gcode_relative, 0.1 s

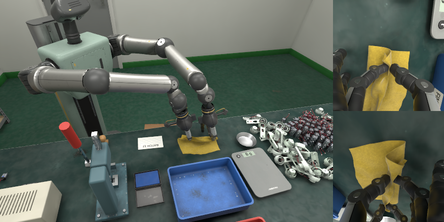R 688 75 41, 26 12 -96, -66 74 -9, 0, tips 0 -5 146, 23 86 142, 0 12 148, -23 83 143. L 784 140 42, 31 -5 -95, 66 -70 25, 0, tips 0 11 145, 23 -78 145, 0 -7 148, -23 -77 145. Camera 941 -516 759, -42 63 -65, 83 55 0

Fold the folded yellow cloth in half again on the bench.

T1 G91 G1 X4.7 Y-4.9 Z-2.3
T2 G91 G1 X4.9 Y-5.1 Z-2.2
